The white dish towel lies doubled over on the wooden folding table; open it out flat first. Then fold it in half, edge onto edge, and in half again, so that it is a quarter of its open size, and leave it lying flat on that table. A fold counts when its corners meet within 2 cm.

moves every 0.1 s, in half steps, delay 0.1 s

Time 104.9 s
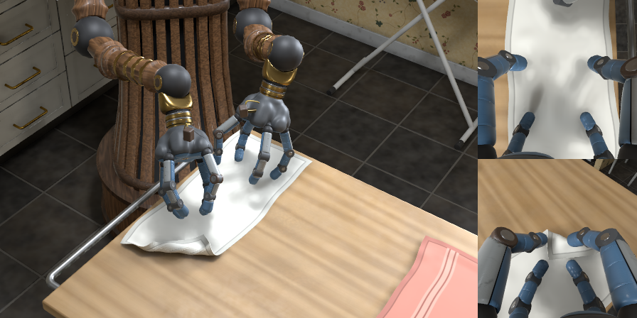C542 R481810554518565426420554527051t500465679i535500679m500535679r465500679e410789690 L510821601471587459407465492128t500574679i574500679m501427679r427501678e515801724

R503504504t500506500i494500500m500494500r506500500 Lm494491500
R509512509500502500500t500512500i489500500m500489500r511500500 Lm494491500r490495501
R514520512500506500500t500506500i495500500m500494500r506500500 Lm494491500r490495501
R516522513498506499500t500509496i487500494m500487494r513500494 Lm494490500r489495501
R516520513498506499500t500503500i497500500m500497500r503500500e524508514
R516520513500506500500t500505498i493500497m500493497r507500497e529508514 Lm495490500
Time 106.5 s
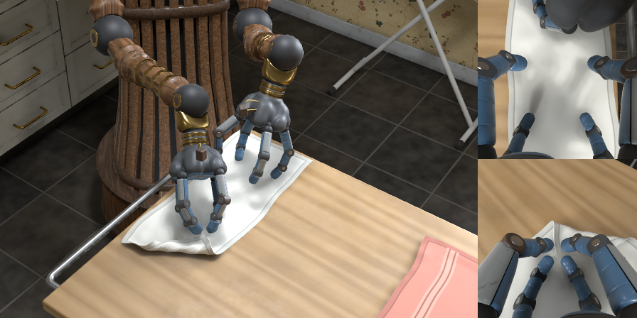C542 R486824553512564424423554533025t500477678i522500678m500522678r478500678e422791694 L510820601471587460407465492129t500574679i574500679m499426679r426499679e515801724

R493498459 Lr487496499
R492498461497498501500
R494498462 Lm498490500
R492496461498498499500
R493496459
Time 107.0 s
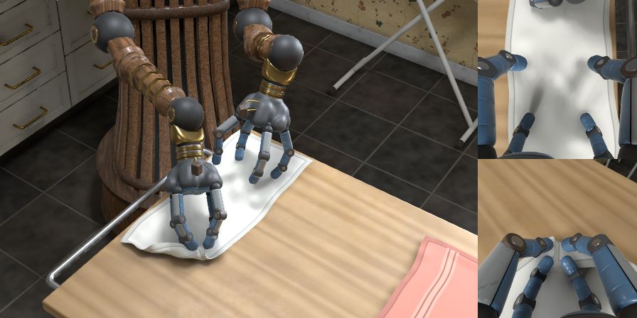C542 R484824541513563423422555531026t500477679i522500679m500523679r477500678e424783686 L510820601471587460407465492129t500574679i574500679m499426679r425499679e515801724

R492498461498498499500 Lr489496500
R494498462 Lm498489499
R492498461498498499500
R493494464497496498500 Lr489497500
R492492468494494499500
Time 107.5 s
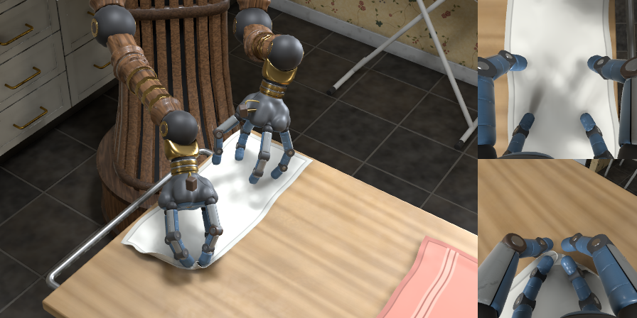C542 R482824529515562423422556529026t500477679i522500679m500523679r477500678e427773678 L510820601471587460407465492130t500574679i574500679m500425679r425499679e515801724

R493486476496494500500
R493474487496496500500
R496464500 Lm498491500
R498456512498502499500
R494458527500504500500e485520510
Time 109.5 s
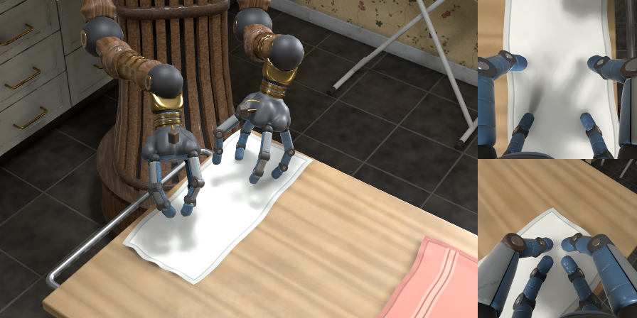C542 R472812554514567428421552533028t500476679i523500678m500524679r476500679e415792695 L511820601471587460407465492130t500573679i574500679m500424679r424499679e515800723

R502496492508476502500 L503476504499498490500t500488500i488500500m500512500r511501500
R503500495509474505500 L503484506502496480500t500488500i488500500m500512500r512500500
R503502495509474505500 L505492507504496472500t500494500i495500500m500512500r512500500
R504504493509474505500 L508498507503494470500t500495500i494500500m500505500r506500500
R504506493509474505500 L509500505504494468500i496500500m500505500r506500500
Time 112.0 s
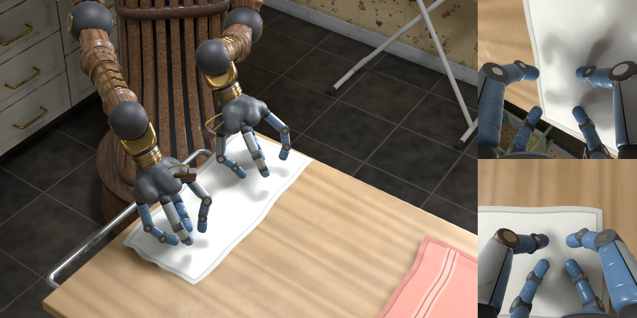C542 R477823548543585469410537478045t500468679i532500679m500532679r467500679e414766670 L519822605542585468410537479085t500552679i552500679m500448679r448500679e509800723

R501506503 L501508503
R500510504 Lr499501500
R501510503m499501501r500501501 Lt500502501r499502500
R500510504 L501508503t500503501r498502500
R498510512m498503502r498503502 L501508510
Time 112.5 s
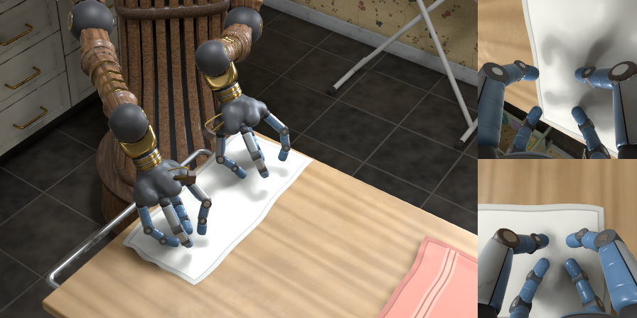C542 R477825548543585469410537478042t500468679i532500679m501530677r470498678e414766670 L519822605542585467409536478083t500550678i552500679m500448679r449499678e509800723

R496508520r496503502 L501508519t500504501r498503501
R493508528m496505503r494504503 L499508527t500505501r497503501
R493508533m496506503r493504503 L498508529r496502501
R493510533m495507503r491504503 L498508529t500506501r495502501
R494512531m495508503r491503504 L498508529r494501502
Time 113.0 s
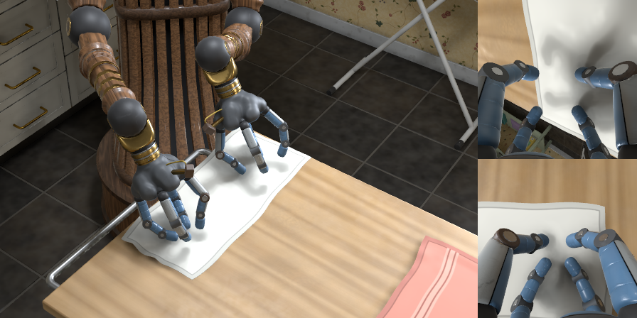C542 R476825554543585468410537478041t500468679i532500679m503529678r473500677e412772674 L519823609542585467409536478083t500550678i552500679m500448679r451500678e509802727

R494512531m494508503r490503504 L497508526t500506502
R493512528m493509503r489503504 L498510524r493501502
R496512520r488503504 L499510518
Rm493510504r487503505 Lr492501502
Rm493510504r486503505
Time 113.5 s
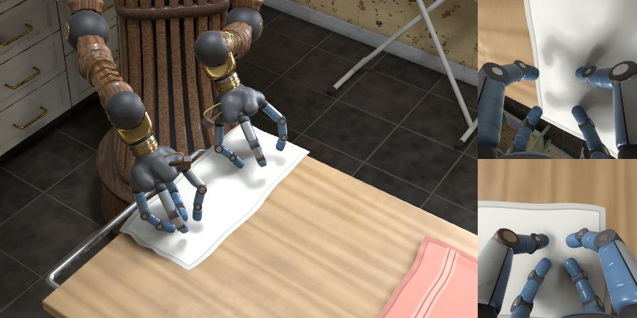C542 R474825559543585468410537478042t500468679i532500679m501530678r471500677e409779679 L518822614542585467409536478084t500551679i552500679m500448679r450500678e509804731

Rm493511504 Lt500506502r492501502
Rm493511504r486503505 Lr491501502
Rr485503505
Rm493512504 Lr491501502
R501514507r485503505 Lt500500501i497500500m500502500r498501501
R496516511r485503505 L498512508t500492500i491500499m500508500r507500500
R492512514m493512504r485503505 L493508512t500488500i487500500m500511500r511500500
R493498512r484504505 L497490510t500488500i488500500m500512500r511501500
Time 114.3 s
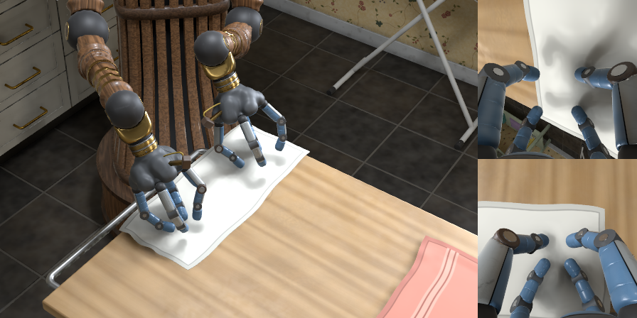C542 R474825559543585468410537478043t500468679i532500679m500530678r470499678e409779679 L518823615541585467409536478078t500548679i549500679m500450679r452499679e509804731

R493482512501500498500m494512504 L496470507500500496500t500489500i488500500m500512500r511501500
R483478523494500490500 L477468521495500488500t500495500i494500500m500510500r506500500
R466480536487500482500m500505502r495501502 L456478538488498480500t500496500i494500500m500505500r505500500
R454482545483500477500m505494498r508498498 L445484550484498475500t500495498i492500497m500507497r507500497
R450486548482500474500m506490497r512497496 L440488554485498473500t500482492i475500488m500523489r524500489
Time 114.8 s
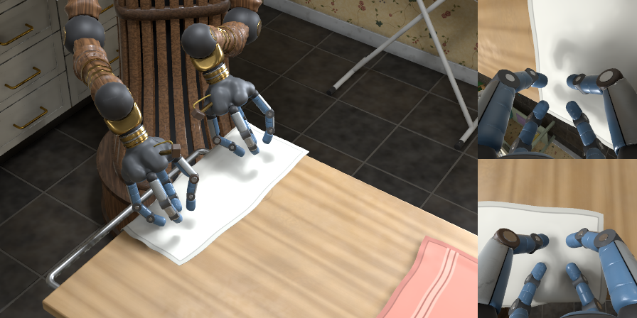C542 R469821564548580465412542476055t500468679i532500679m494542682r455503683e405787687 L513818619548580464413542476048t500534679i534500679m500466679r465500679e507806735

R450492548483500472500r511497496 L441498552485498473500t500499499i497500499m500502499r502500499
R451498546484500475500r506499498 L444504547485500473500t500494497i490500495m500511495r510500496
R451506544484500475500m501498499 L447512542484500475500t500509505i513500506m500489506r489500506
R451512544483498477500 L449520538483500477500
R452516542485498478500 L453524536485500478500m500490505
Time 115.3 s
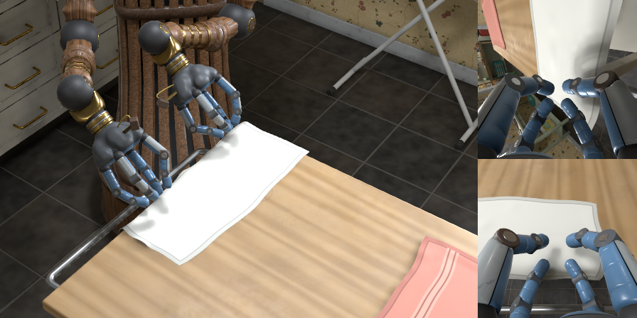C542 R456818576564560453424557469045t500468679i532500679m500533679r467500679e398803709 L497817632566560454425558468027t500525675i521500674m500478674r477500674e504810747

R457520536487500479500 L459526532487500479500t500503501
R475530525490500485500 L474534522490500485500t500501500
R488538514494500490500 L489540512495500493500
R496542507495500493500 L497542505496500495500
R498538503496500495500 L501540503496500495500
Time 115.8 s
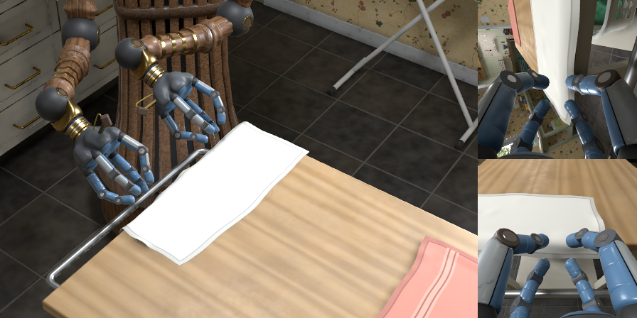C542 R447825584573544447434564462044t500468679i532500679m500532679r468500679e396810724 L488825639574543448435565461044t500532679i531500678m500469679r469500678e503812753

R500524504 L503524504
hold
L501500503
hold
R502498501
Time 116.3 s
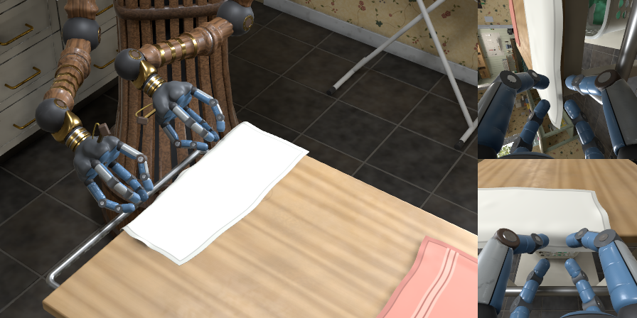C542 R446831584574541447435565460044t500468679i532500679m500532679r468500679e396811726 L488830639575540447436566460044t500532679i531500678m500469679r469500678e504812754

hold
R503496502
R503496502 L503498502
R503496502
hold
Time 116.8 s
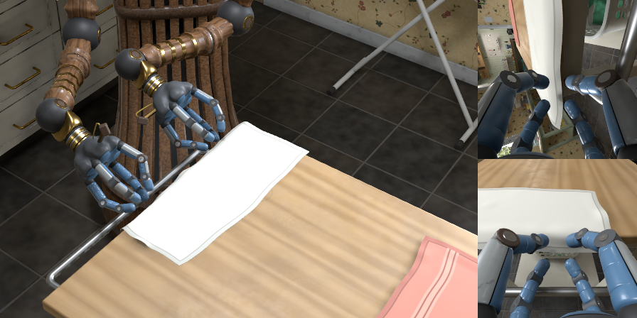C542 R447831584574541447435565460044t500468679i532500679m500532679r468500679e396810726 L488830639575540447436566460044t500532679i531500678m500469679r469500678e504812754

hold
hold
R503504499498500499500 L502506501499500502500
R504508497497500498500 L505512498
R507506495 L512510495499502502500
R512502495 L516502493
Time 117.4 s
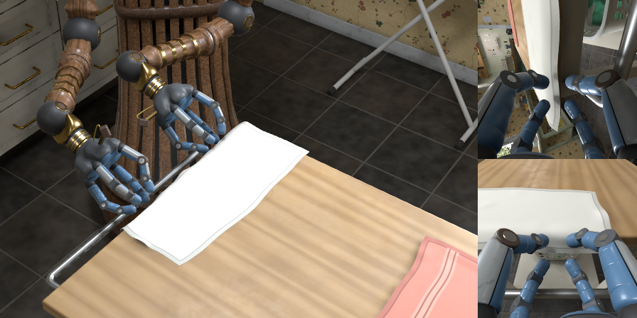C542 R447832583574540446436565459044t500468679i532500679m500532679r468500679e396810725 L489832638574541447436565460044t500532679i531500678m500469679r469500678e504812755

R515498494 L517498491
R513498493 L517498491
R509498496
hold
L501498503
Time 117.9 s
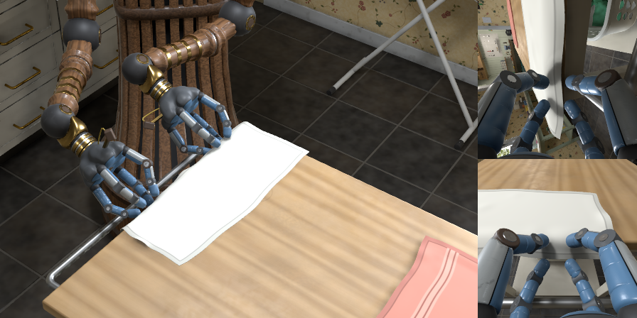C542 R450832581574540446436565459044t500468679i532500679m500532679r468500679e397810724 L492832636574541447435565460044t500532679i531500678m500469679r469500678e505813755

hold
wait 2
R502500501t500496500i504500500m500504500r496500500 L504502500t500504500i505500500m500496500r495500500
R503504499501500503500 L505504498498498499500
R512502495r497500500 L508502498
R519498490 L509498496
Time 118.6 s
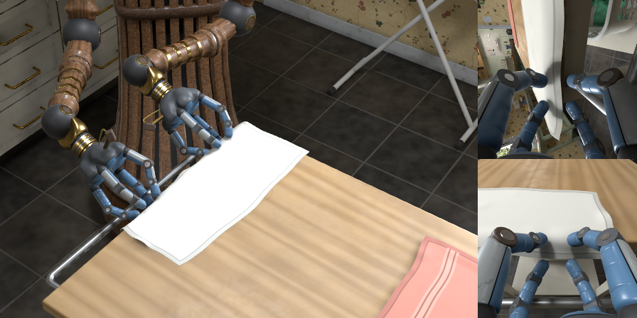C542 R450833581574541446435564460051t500465679i535500679m500535679r465500679e397810723 L493833636575540447436565459050t500535679i535500678m500465679r465500678e505813755

R515498494 Lm500499500
hold
R501498503
hold
L503500502
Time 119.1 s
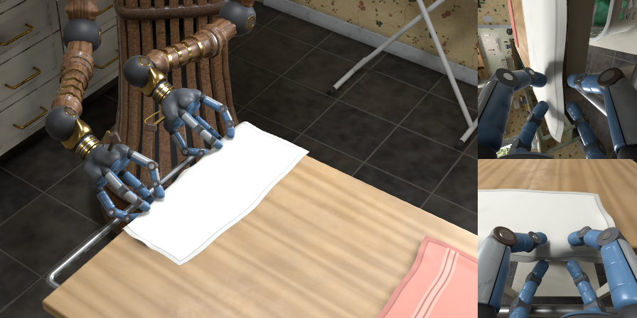C542 R453833579574541446435564460052t500464679i536500679m500536679r464500679e397809722 L494833635575540447436565459052t500535679i536500678m500464679r464500679e505813755

hold
hold
R501500503t500495500i505500500m500505500r494500500 L501498503
R501502503t500493500i507500500m500507500r493500500
R501502503501498498500
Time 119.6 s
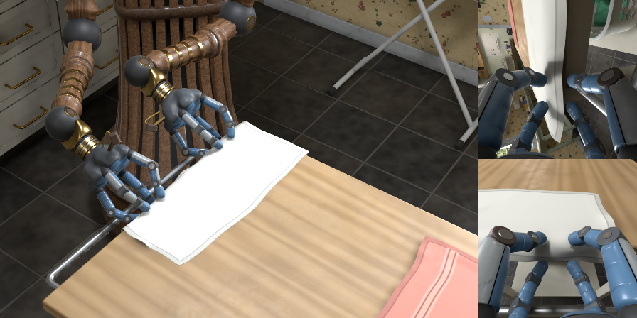C542 R453833579574541446435564460057t500461679i538500679m500538679r462500679e397809722 L494833635575540447436565459052t500535679i536500678m500464679r464500679e505813755

R502502501
R504502500
R507500499
hold
hold
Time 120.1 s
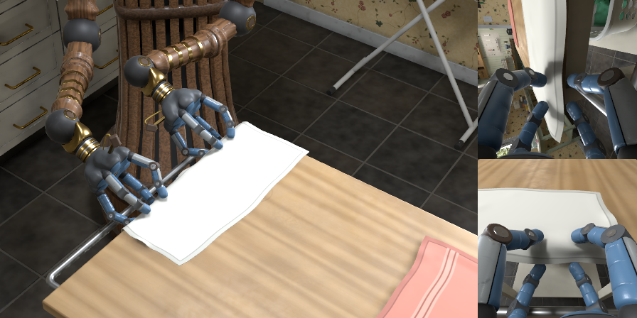C542 R453834579575541447436565460066t500457679i543500679m500543679r458500679e397809721 L494833635574540447436565459052t500535679i536500678m500464679r464500679e505813755

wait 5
R500500504499502502500
R498504503498502503500
R500504504
R501500503501500503500
R503496499505502507500
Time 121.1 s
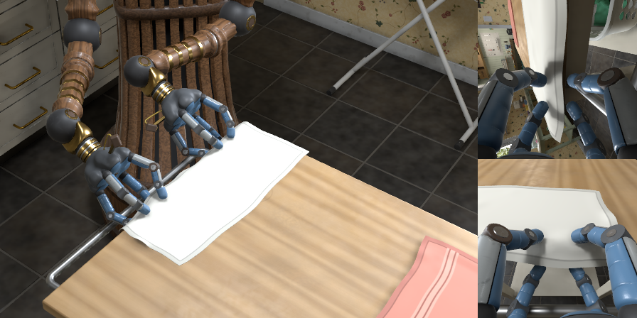C542 R453835579573542446434564460066t500457679i543500679m500543679r457500679e397809722 L494833635575540447436565459052t500535679i536500678m500464679r464500679e505813755

R505494498509500512500
R510492499512500516500
R511492497514500519500
R508492498513500521500t500501500
R508490498512500520500
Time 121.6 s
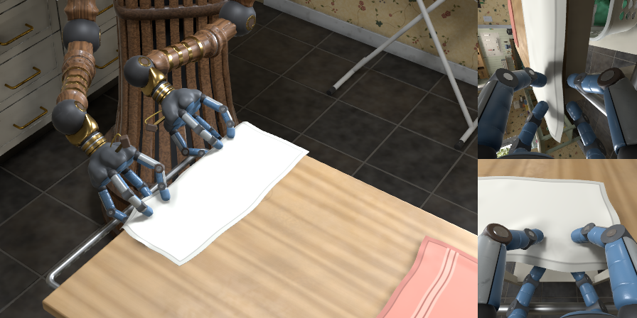C542 R454834578567556451426558466066t500457679i543500679m500543679r457500679e398807717 L494833635575540447436565459052t500535679i536500678m500464679r464500679e505813755

R510490499512500516500
R507488499508500511500t500501499e495486472
R502488501503500504500
R498490503497500496500t500499500
R497496505491500488500
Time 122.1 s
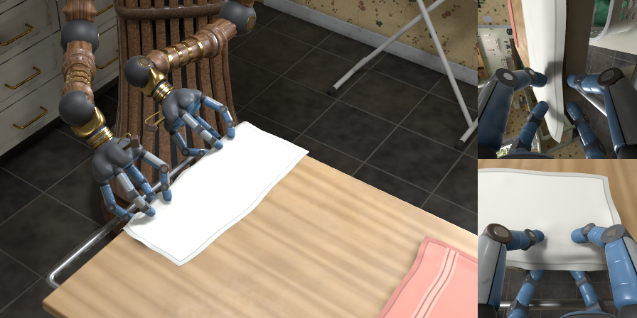C542 R455832578561565455421553470065t500458678i543500679m500543679r457500679e397804711 L494833635575540447436565459052t500535679i536500678m500464679r464500679e505813755

R494502506486500481500
R493506508485500478500
R493506508484500480500
R496508507484500480500
R494508506486500481500
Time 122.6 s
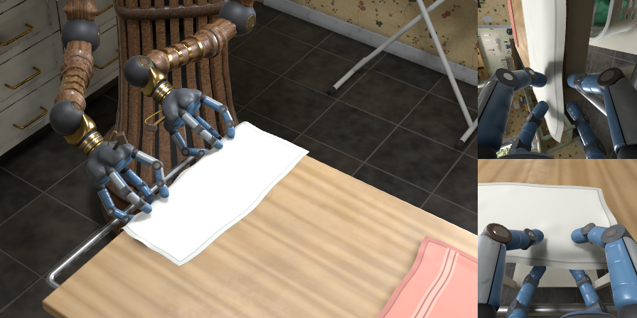C542 R454833579570550449430561463066t500457679i543500679m500543679r457500679e397808719 L494833635574540447436565459052t500535679i536500678m500464679r464500679e505813755

R495504504491500488500
R499500502496500495500
hold
R503498504
hold
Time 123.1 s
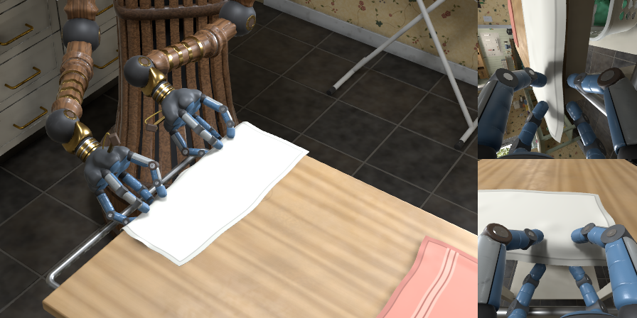C542 R453834579574539445436565459066t500457679i543500679m500543679r457500679e397809722 L494833635574540447436565459052t500535679i536500678m500464679r464500679e505813755

Rt500503500i498500500m500497500r503500500 Lt500497500i498500500m500503500r502500500
R501496503501500498500t500505500i495500500m500495500r506500500 L501496503499502502500t500495500i496500500m500505500r504500500
R500496504t500505500m500495500 L499494502t500495500m500505500r504500500
R498494503t500505500i495500500m500495500r506500500 L499492502t500495500i496500500m500505500r504500500
Rt500505500i495500500m500495500r506500500 Lt500495500i496500500m500505500r504500500
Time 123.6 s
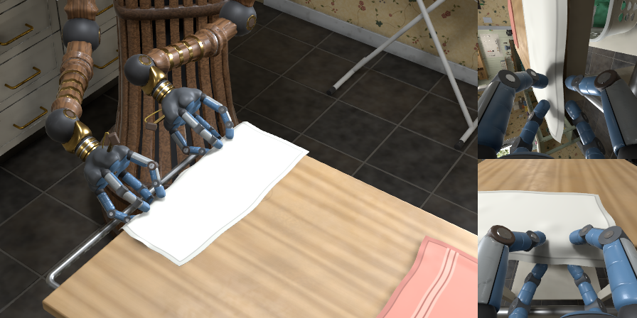C542 R453834580575539446436565459057t500462679i539500679m500538679r463500679e397809722 L493832635574541446435564459042t500530679i533500678m500469679r467500679e506813755

R500496504t500505500i495500500m500495500r506500500 L500496504t500495500i496500500m500505500r504500500
R500496504t500505500i495500500m500495500r506500500 Lt500495500i496500500m500505500r505500500
R498494503t500505500i495500500m500495500r506500500 L501496503t500495500i496500500m500505500r505500500
R498494503t500505500i495500500m500495500r506500500 L501496503t500495500i496500500m500505500r505500500
R500494504t500505500i495500500m500494500r506500500 L501496503t500495500i495500500m500506500r505500500
